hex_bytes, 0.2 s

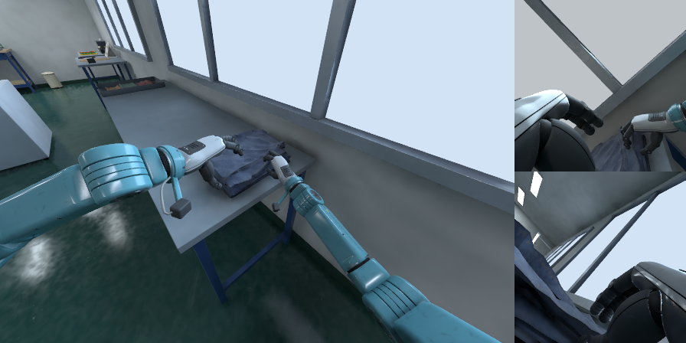R 41 407 525, -38 50 78, -22 -87 45, 27, tips 15 25 125, 21 67 126, 4 68 125. L -71 266 330, 31 85 44, -48 53 -69, 83, tips 15 3 124, 21 -96 126, 4 -96 125. Base. Head 0 40. Camera 489, 0 64 77, 100 0 0

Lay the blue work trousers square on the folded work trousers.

81E82D859800800800D2E8008337F38067E67F88007F37F3800800800800800800216800800800800800800800800800800800800800800
